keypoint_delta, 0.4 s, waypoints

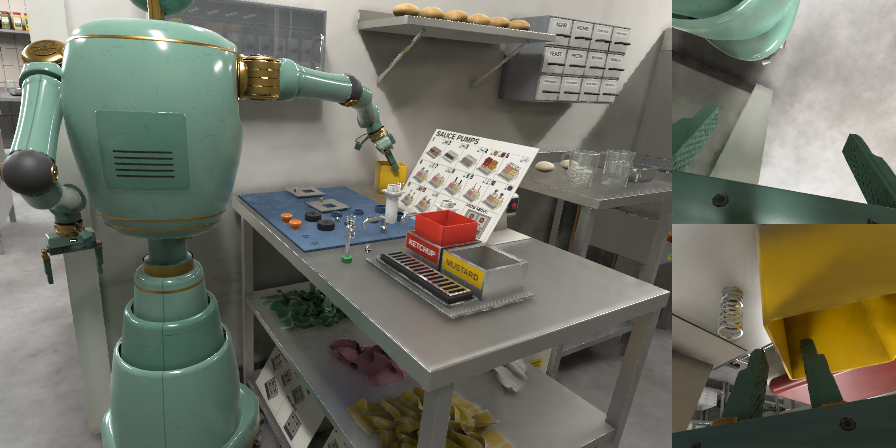R 236 320 1684, 54 84 5, -10 0 100, 30. L -689 561 1140, -2 100 1, -77 -1 -64, 110. Base. Camera 1271, 2 32 95, 100 -5 0

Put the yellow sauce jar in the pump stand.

R500516500500499500501499500 L499500500502501500502499500 B500500501
